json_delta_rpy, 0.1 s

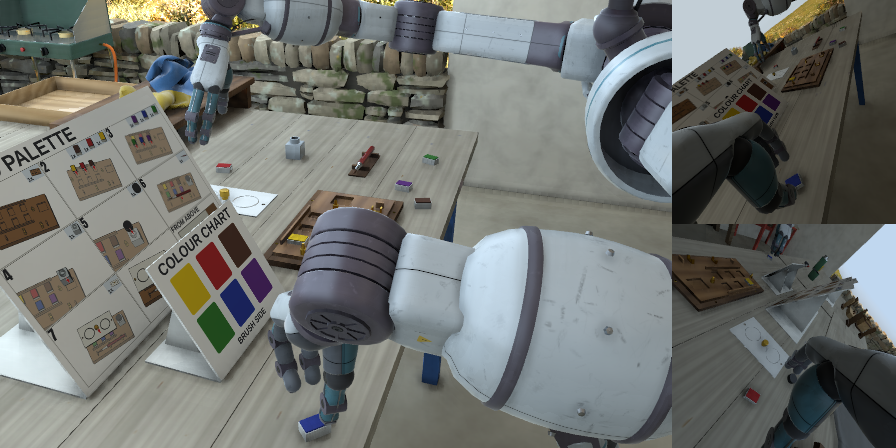R 945 10 115, 19 -10 -98, -13 98 -13, 119, tips 21 -14 152, 30 130 154, 6 130 154. L 487 656 61, 0 0 -100, -70 71 0, 39, tips 21 -28 153, 30 -88 154, 5 -88 154. Base. Camera 315 1128 540, 26 -84 -48, -95 -30 -1

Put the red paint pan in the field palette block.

{"right": {"position": {"x": -4.3, "y": 0.2, "z": 1.1}, "rotation": {"roll": 0.9, "pitch": 1.8, "yaw": 0.1}}}
